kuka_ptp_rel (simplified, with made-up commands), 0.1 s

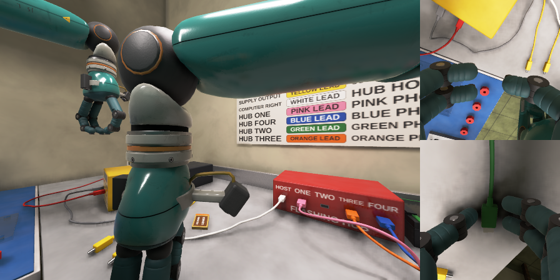R joints 117 5 -81 100 88 -83 -93, 255 173 20, 0 1 -100, -85 -53 0, 24, tips 0 -21 146, 12 20 147, -12 20 147. L joints 97 134 -65 121 -63 92 -58, 296 475 202, 0 0 -100, 30 -95 0, 22, tips 0 20 130, 12 -19 130, -12 -19 130. Torso joints 408. Base. Head 36 0. Camera 172 53 189, 81 59 0, 59 -81 0

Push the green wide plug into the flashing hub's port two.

R: PTP_REL {A1 -0.13, A2 -0.04, A3 -0.14, A4 -0.03, A5 -0.15, A6 0.09, A7 -0.01}
R: GRIP(24.4)
L: GRIP(22.4)
